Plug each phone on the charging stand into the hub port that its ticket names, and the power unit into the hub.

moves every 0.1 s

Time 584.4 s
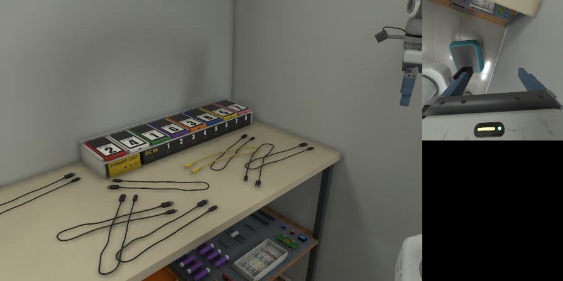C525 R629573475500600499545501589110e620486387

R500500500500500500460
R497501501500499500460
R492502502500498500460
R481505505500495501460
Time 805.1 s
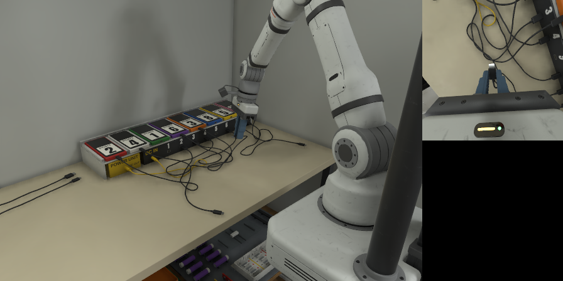C525 R525628533484598494471501596015e561503477

R500500523501520500500
R500500523501519500500
R500501523500519500500
R499502523500519500500
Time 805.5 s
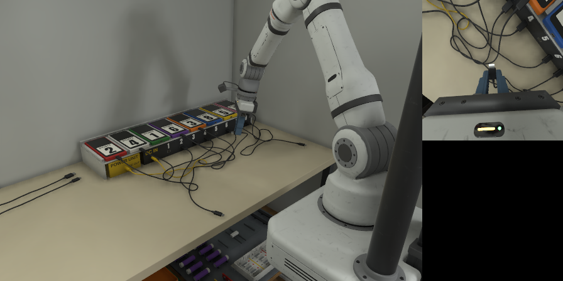C525 R525628543483598499498501600015e561506481

R497503522500519500500
R497504520500519500500
R495505521500520500500
R494506520501520500500
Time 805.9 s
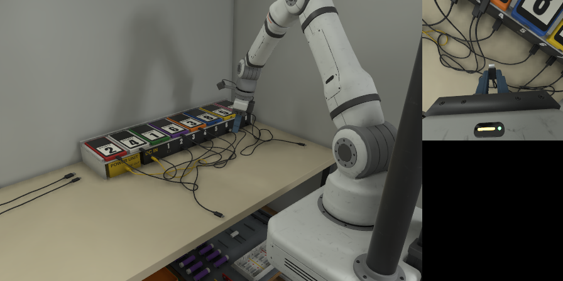C525 R523630551483598503525502597015e560509485

R491508519501519500500
R490509518501519500500
R489512516500519500500
R489514515500519500500
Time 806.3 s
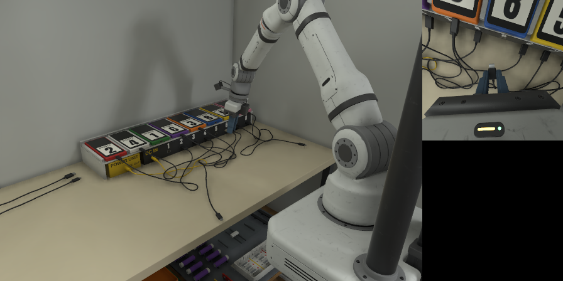C525 R519634558485599508550501587015e557514489

R488514515500519500500
R487514516500519500500
R487514516500517500500
R488514516501514500500
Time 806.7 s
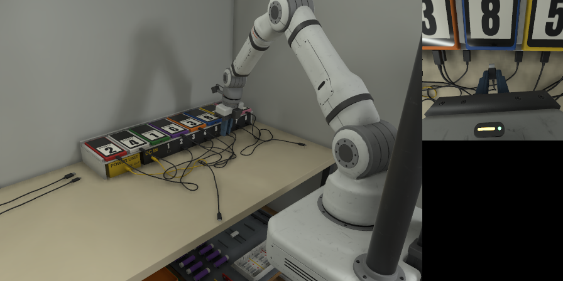C525 R514640565487599511570501572015e552521494

R491511513501510501500
R494508509500506501500
R497503504
hold
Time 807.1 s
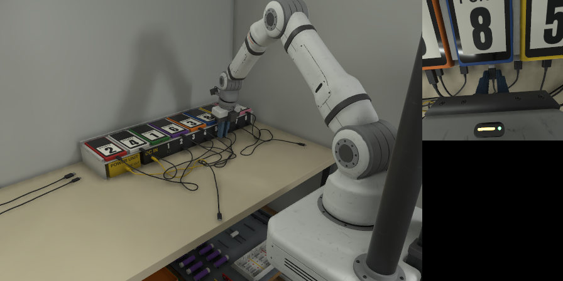C525 R512643568487598512575501566015e550525496

hold
R500499500
hold
hold
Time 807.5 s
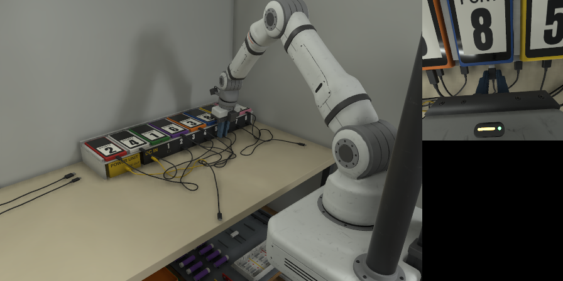C525 R512643568487598512575501567015e550525496

R500500500
hold
hold
hold
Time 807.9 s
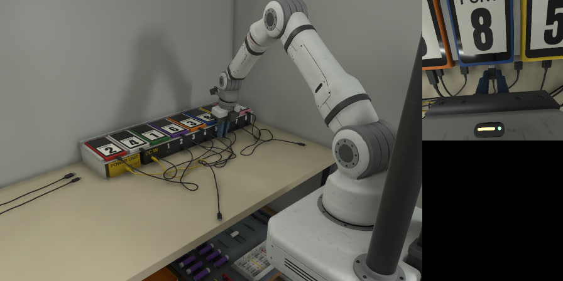C525 R512643568487598512575501567015e550525496

hold
hold
hold
hold
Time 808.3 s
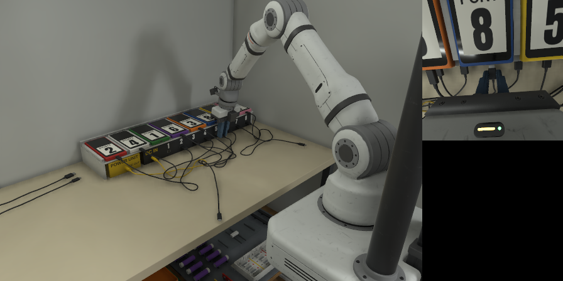C525 R512643568487598512575501567015e550525496

R498500501500500499500
R497500502
R497501502
hold
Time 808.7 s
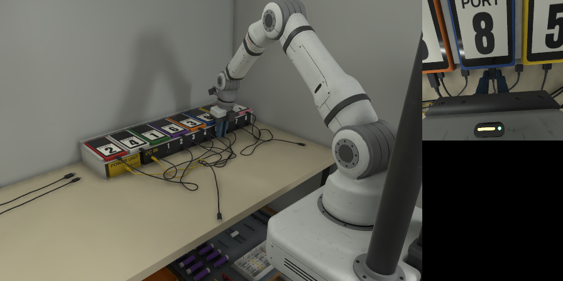C525 R511643569488599512575501567015e549526497

hold
R500500500
hold
hold
hold
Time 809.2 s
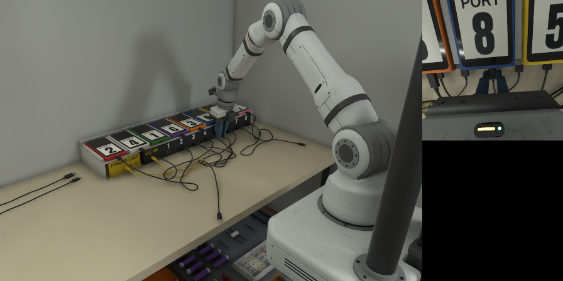C525 R511643569488599512575501567015e549526497

R500499500
R500499501500501500500
R499499501
R498500501
R498500501
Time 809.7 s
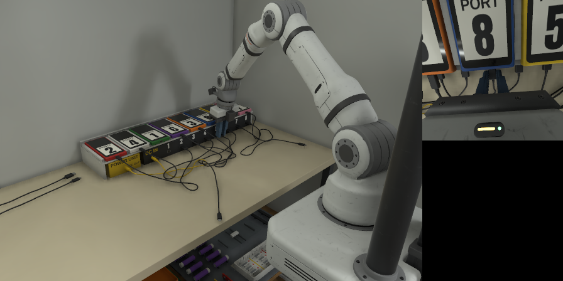C525 R511643569488599512575501566015e549526497

R498500502
R499499502
R499499502
R498499502
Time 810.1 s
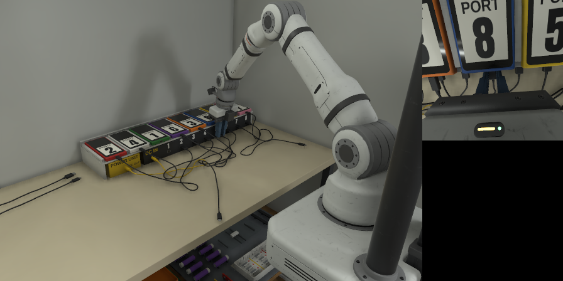C525 R510643570489599512575501566015e549527497

hold
R498499502
R498499503
R497499503
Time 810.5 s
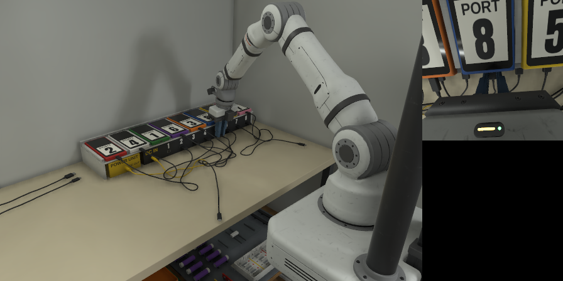C525 R510643570489599511575501566015e549527498

R497499504
R497499504
R496499504
R496499504
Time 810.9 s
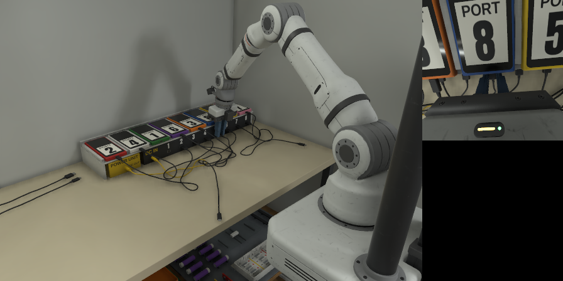C525 R509643570489599511575501566015e548528498

R495499505
R495499505
R495500505
hold
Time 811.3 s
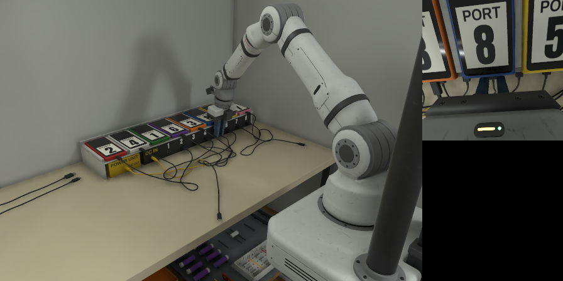C525 R509643571489599511575501566015e548528498

R496500504
hold
hold
R497500502
R498500501
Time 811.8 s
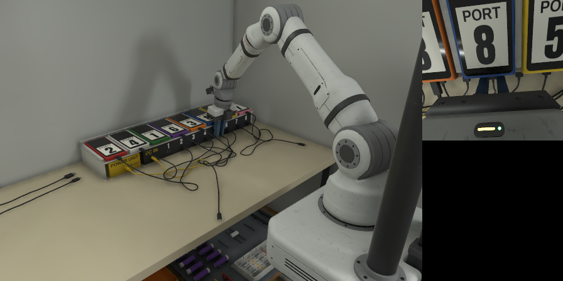C525 R509643571489599511575501566015e548529498

R499500500
R500500499
hold
R500500498
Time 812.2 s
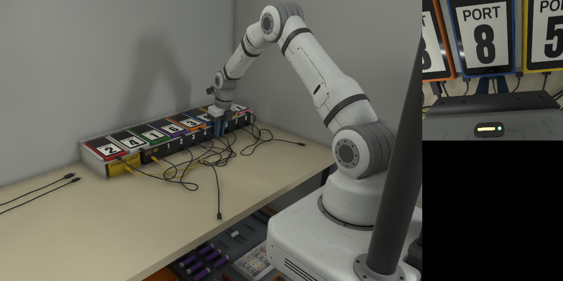C525 R509643571488599512575501566015e548528498

hold
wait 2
R500500498500499500515
R500500498500499500513
hold
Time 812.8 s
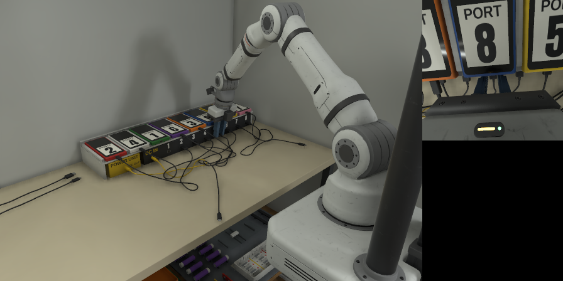C525 R509643570488598513575500566025e548528498

hold
hold
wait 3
R501494500500500500496
R502487499
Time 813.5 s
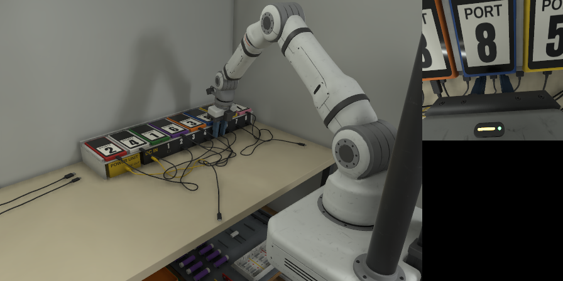C525 R509643570488598513575501566028e548527497

R504475495500499500500
R506467488500497500506
R509467478500491500500
R512475468500484500500
